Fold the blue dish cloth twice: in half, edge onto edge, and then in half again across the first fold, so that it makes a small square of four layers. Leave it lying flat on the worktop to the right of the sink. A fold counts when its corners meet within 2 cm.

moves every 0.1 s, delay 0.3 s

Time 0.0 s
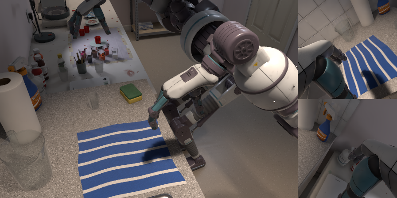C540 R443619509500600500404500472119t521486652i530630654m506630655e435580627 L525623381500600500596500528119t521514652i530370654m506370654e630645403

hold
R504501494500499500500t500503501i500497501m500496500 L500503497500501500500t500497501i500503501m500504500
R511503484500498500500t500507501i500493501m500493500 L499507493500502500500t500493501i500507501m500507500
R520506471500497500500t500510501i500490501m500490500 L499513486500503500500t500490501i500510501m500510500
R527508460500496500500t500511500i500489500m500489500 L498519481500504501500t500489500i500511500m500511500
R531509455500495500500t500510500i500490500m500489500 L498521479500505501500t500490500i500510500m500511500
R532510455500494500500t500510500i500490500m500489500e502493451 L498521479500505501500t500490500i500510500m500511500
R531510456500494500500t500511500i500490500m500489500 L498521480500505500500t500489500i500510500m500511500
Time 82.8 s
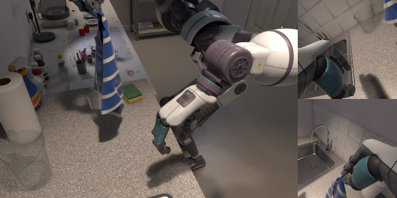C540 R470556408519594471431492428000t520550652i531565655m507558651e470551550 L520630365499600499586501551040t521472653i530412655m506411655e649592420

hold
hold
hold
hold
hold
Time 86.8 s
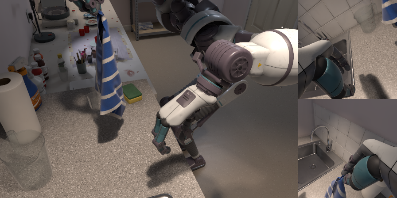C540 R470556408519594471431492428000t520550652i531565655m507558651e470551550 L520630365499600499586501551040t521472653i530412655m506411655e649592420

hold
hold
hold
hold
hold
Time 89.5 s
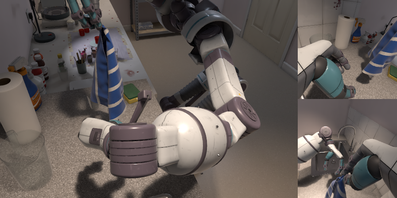C540 R470566408530594482470492405000t520551652i531565655m507558651e463560549 L479624366523572566597493475048t521476653i530408655m506408655e567633387

R501502501500497500500 L488501506507506500500e487477502
L488502505505505500500e488476502
L491501502504503500500e491480502
hold
hold
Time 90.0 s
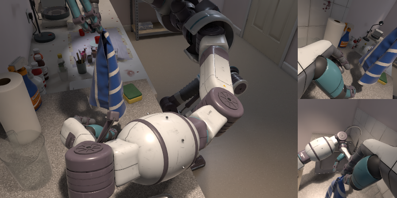C540 R470568408532594485479492403000t520551652i531565655m507558651e462564547 L470624370534560573591498459048t521476653i530408655m506408655e554624388

R501500500
hold
hold
hold
hold
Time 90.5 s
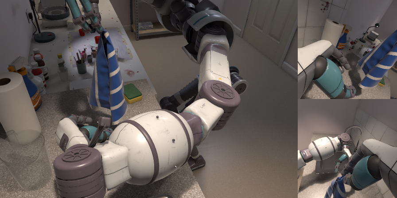C540 R470568408532594485479492403000t520551652i531565655m507558651e462564547 L468624370536557574590500456048t521476653i530408655m506408655e552619388

L501500500
hold
hold
hold
hold
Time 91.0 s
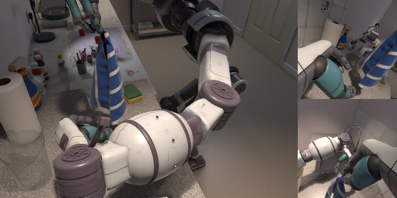C540 R470568408532594485479492403000t520551652i531565655m507558651e462564547 L468624370536557574590500456048t521476653i530408655m506408655e552619388

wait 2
L499503507500503500500t500497500i500503500m500503500
L499506514500505500500t501496499i500504499m500502499
L498510521500507500500t500499500i500502500m500502500
L499511524500508500500t500498500i500502500m500501500
L499512527500509500500t500494500i500505500m500502500
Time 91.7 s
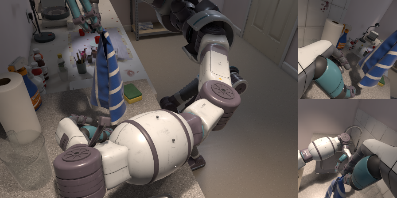C540 R470568408532594485479492403000t520551652i531565655m507558651e462564547 L468625371537557573589500455047t521476653i530408655m506408655e552619388

L500512527500509500500t500501500i500501500m500501500
L505512526500508500500t500501500i500499500
L511511523500505500500i500497500m500499500
L515509517
L515507512
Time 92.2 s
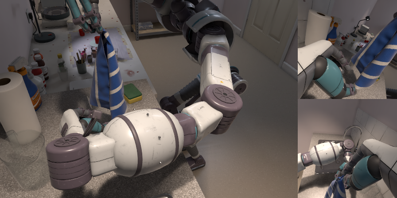C540 R470568408532594485479492403000t520551652i531565655m507558651e462564547 L468631384548557567582499442037t522470653i530414655m506411654e555623388

L513505508501500500500
L510504506
hold
hold
hold
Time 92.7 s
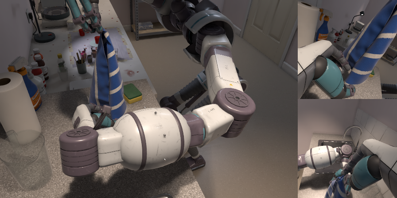C540 R470568408532594485479492403000t520551652i531565655m507558651e462564547 L475635392551557564579499438042t521473653i530411655m506411654e565625387

hold
L500500500
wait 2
L502500501t500497500i500503500m500503500
L503500502t500496500i500505500m500505500
L503500502
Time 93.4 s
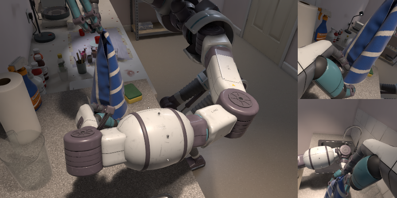C540 R470568408532594485479492403000t520551652i531565655m507558651e462564547 L476635393551557564579500438042t521473653i530411655m506411654e567625387

L503500502t500496500i500505500m500505500
Li500505500m500505500e505495500
Lt500497500i500505500m500505500
L500500500t500497500i500505500m500505500
Lt500497500i500505500m500505500
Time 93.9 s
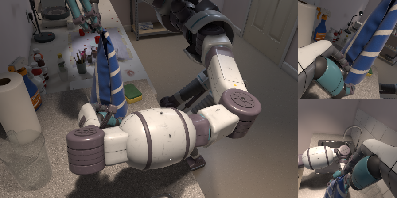C540 R470568408532594485479492403000t520551652i531565655m507558651e462564547 L477636394551557564579500438031t522469653i530417655m506416654e568625386

Lt500497500i500505500m500505500
Lt500496500i500505500m500505500
Li500505500m500505500
Lt500496500i500505500m500505500
Lt500496500i500506500m500505500
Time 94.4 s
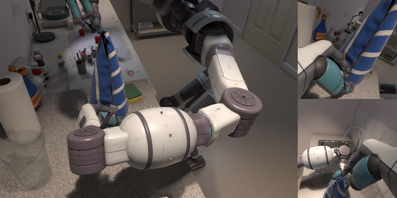C540 R470568408532594485479492403000t520551652i531565655m507558651e462564547 L477636394551557564579500438020t522465653i530425655m506424654e569624386

Lt500496500i500506500m500505500
Lt499496500i500506500m500505500
Lt499496500i500506500m500505500
Lt500496500i500506499m500505500
Lt500495500m500505500
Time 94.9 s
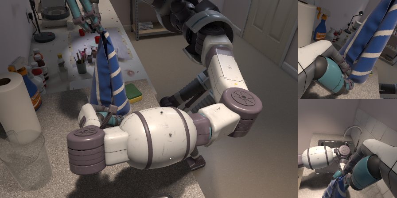C540 R470568408532594485479492403000t520551652i531565655m507558651e462564547 L477636394551557564579500438006t522459653i530433655m506432655e569624386

Lt500495500m500504500
Lt500494500
Lt500493500
Lt501497499i500503499
Lt502485495i499511496m500504498
